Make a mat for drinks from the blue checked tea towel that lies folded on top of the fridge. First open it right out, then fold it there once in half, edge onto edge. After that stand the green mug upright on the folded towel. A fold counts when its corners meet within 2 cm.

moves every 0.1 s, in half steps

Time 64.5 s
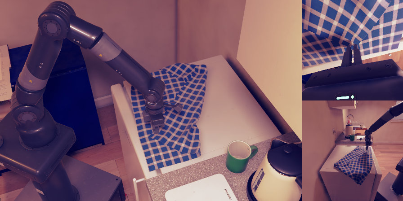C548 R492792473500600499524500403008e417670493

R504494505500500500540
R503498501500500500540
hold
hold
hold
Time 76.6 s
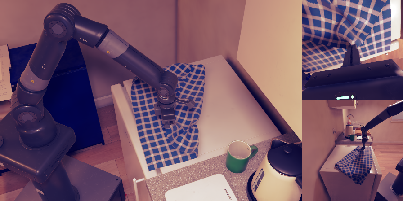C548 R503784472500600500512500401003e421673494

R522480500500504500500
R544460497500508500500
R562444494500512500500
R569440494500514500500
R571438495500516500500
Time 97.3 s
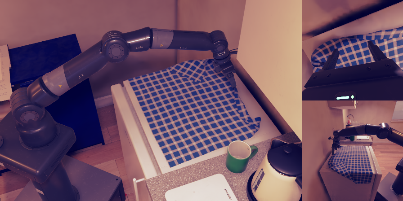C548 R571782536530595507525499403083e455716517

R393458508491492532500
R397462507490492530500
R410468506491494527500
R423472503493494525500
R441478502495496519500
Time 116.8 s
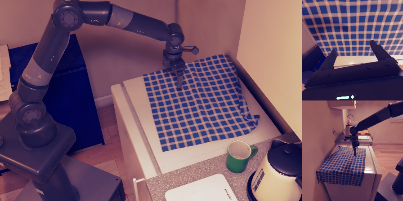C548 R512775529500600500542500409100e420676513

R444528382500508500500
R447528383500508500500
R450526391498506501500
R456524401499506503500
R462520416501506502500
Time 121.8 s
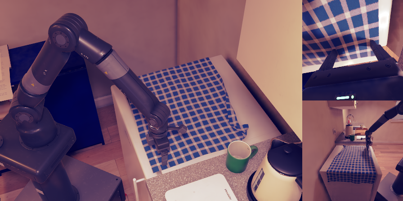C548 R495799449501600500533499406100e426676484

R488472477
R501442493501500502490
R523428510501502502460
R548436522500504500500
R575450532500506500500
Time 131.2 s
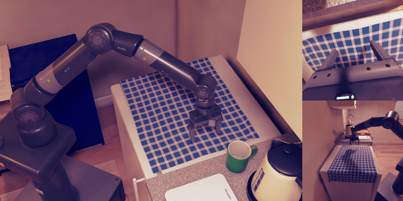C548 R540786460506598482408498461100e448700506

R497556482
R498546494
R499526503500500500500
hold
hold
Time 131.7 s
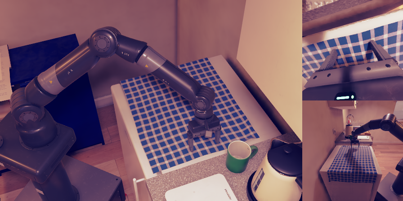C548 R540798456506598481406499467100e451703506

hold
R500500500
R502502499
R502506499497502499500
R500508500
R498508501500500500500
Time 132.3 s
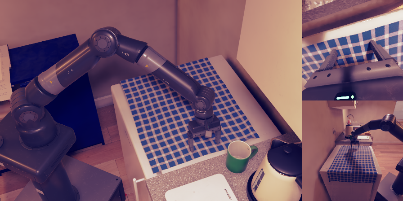C548 R540798456507598480405500468100e451704506

R500500500
hold
hold
hold
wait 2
R497502499
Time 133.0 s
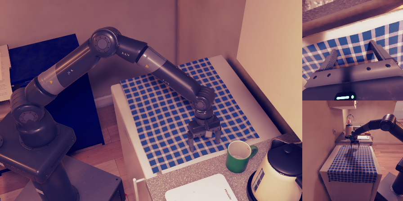C548 R540798457507598480406500467100e451704506

R499502496
R502504484500500500500
R509502468
R513502458
R513502458
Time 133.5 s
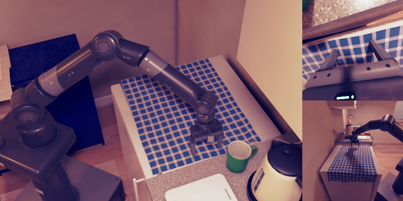C548 R542799450507598481406500467100e453705503

R512502461
R511498468
R508472482
R502444499498500501480
R490424528497500499500
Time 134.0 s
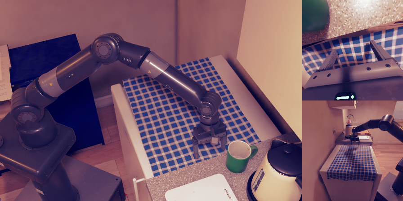C548 R543791446507598480406500467100e453705499

R478428554495500498500
R469436584493500499500
R462450599493500499500
R458456610492500497500
R455458608490500497500
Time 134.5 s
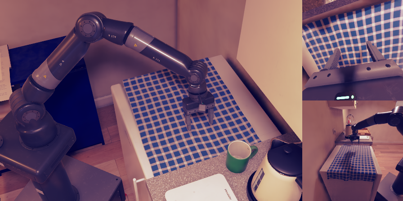C548 R534777469510596474406501467080e439692514

R458458610490500497500
R458458610490500497490
R458464610490500497500
R458474610488500496500
R458490611486502497500
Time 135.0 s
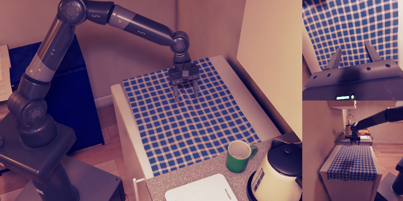C548 R523768498513593465406500467070e422686531

R460498615483500496500
R462504614483500494500
R462504614483500494500
R460506615483500494500
R459504613483500494500
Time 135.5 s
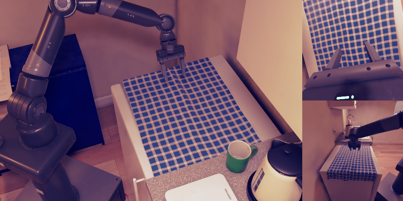C548 R513769528517586451406500467070e408690549

R461504613483500494500
R464504603483500496500
R468504592486500497500
R473502578488500496500
R479502560492500497500
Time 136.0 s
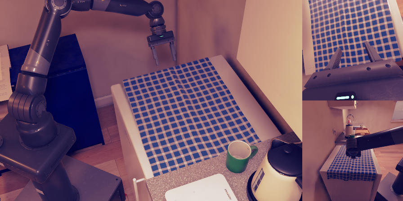C548 R504770552521578441406500467070e398699563

R486502545495500498500
R492500523
R497500510497500499500
R500500500
hold
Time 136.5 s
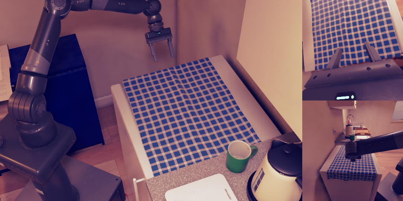C548 R503770557521576439406500467070e396702566

R499502503500500500510
R499512524496500500500
R499524550490500497500
R498536572488500496500
R497538579485500495500
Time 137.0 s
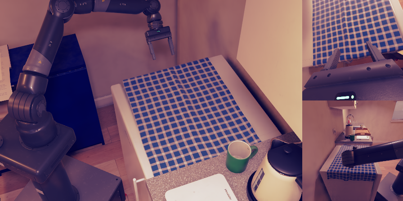C548 R502776568522572434405500467080e397709571

R497540583485500495500
R497542583484500493500
R500550571484500493500
R504560559483500494500
R510572537481500495500
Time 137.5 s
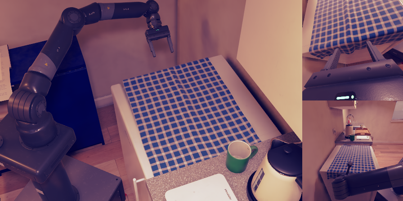C548 R502789586526559424405500468080e402731579

R514582518480500493500
R517588506477498492500
R518588501477498492500
R515582494477500492500
R514570488477500492500
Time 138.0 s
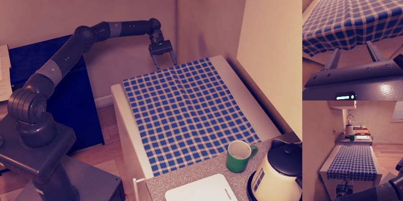C548 R506809587529543415405499467080e410757581

R513556484480500493500
R509540486484500493500
R504520490
R501508497497498499500
hold
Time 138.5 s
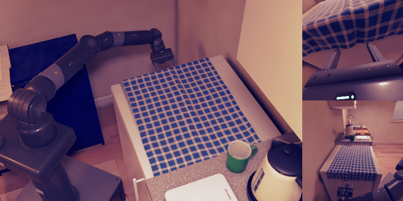C548 R508818585531532410406500467080e414769579

hold
R504502483493502499500
R510504466485502495500
R512506461483500494500
R508502471488500496500
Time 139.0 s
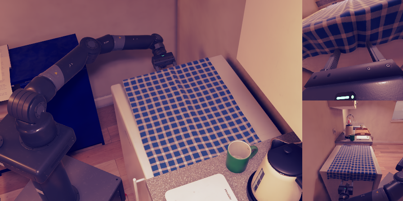C548 R510819579531524408405500468080e413772579

R504502483493500499500
hold
hold
hold
hold
R502498499
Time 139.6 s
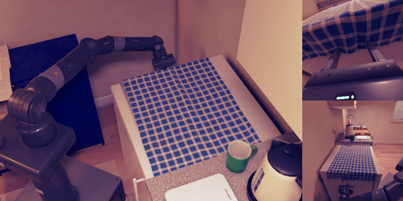C548 R510819577532521407405499468080e413773579

R503498497501500497500
R504498494
R504500494
R503500492
R503500492
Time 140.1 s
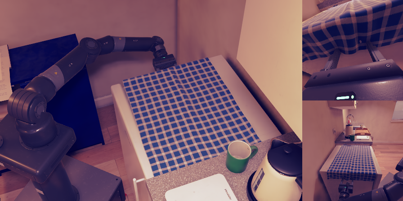C548 R511819576532521408406501467080e413773579

R500500500
hold
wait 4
R500500500500500500490
R499500498500500500490
R499500498500500500490
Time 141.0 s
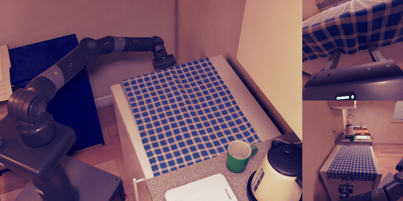C548 R511819576532521408405501467080e413773579

hold
hold
R500498500500500500494
hold
hold
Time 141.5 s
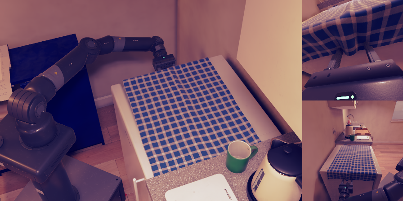C548 R511819576532521408406501467066e413773579

R500500500500500500490
R500500500500500500490
R500500500500500500496
hold
hold
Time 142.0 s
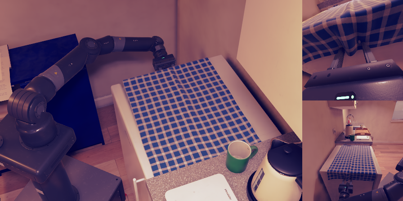C548 R511819576532521408406501467053e413773579

hold
R500500500500500500490
R500500500500500500490
R500500500500500500495
hold
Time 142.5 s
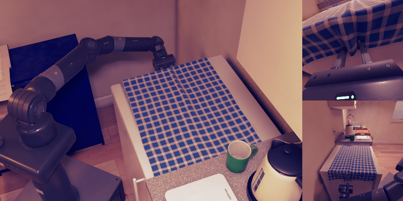C548 R511819576532521408406501467040e413773579

hold
hold
R499498498500500500490
R499498498500500500490
R500500500500500500496
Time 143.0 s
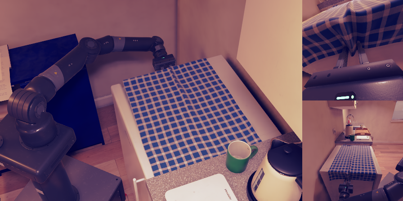C548 R511819576532520408406501467027e413773579

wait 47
R500498500500500500490
R500498500500500500490
R500500500500500500490
hold
R500500500500500500490
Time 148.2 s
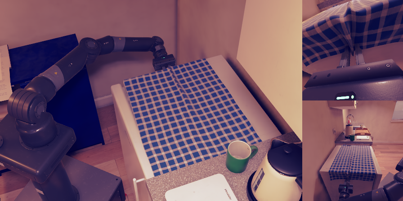C548 R511819576532520408406500467015e413773579

hold
hold
hold
R500500500500500500493
R500500500500500500493
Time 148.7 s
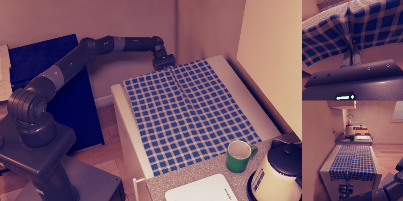C548 R511819576532520408406501467003e413773579

hold
R499498498501500502495
hold
hold
R502500499
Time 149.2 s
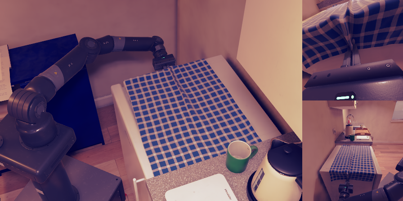C548 R511819576532521408406500467003e413772579

hold
hold
hold
hold
hold
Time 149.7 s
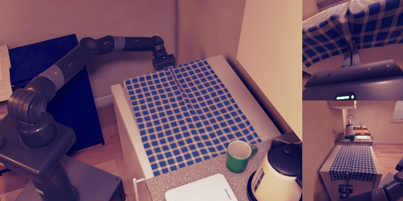C548 R511819576532521408406500467003e413772579

hold
hold
hold
R492494518510500503500
R485484538519500505500
R480472547527500509500
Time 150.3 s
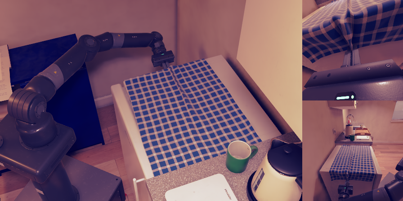C548 R509818580532527409406500467003e412769580

R480466540528500510500
R479458539530500510500
R478456537530500510500
R480452532527500509500
R484448526525500507500
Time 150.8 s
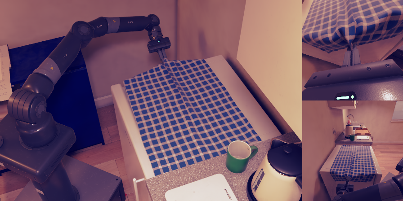C548 R504806591528554420406501467003e408751581

R487444520523500508500
R490444513520500507500
R491448510516500507500
R492456507513500506500
R495474504
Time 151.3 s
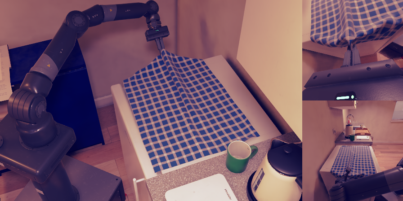C548 R501793594525567430406501467003e406735579

hold
R500500500
hold
hold
hold
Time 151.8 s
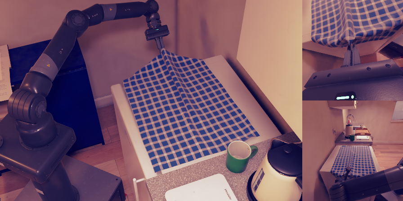C548 R501793594525567430406500467003e406734579

hold
hold
hold
hold
hold
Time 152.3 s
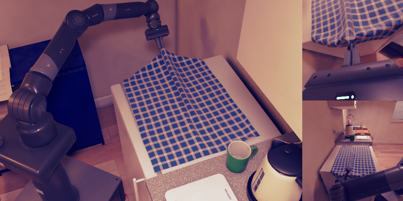C548 R501793594525567430406500467003e406734579

hold
hold
hold
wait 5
R495470504508500503500
R492440507516500507500
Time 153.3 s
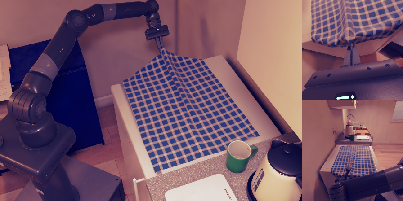C548 R501791594524568431406500467003e406733578

R491418510522500506500
R490418508523502508500
R491412504525502509500
R494412496525500509500
R497414488525500507500
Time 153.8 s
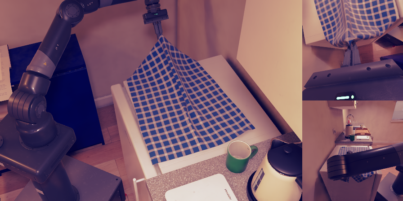C548 R499769595519583447406500467003e405714570

R501416482523500508500
R507420474523500508500
R511426463523500508500
R516432453523500508500
R518436448523500508500
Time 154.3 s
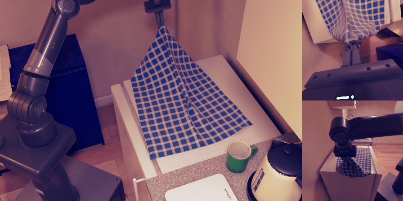C548 R501749587513593465406500467003e406698558

R520438442523502508500
R521442440523500508500
R523452435520500507500
R524462430518500508500
R525472423517500506500
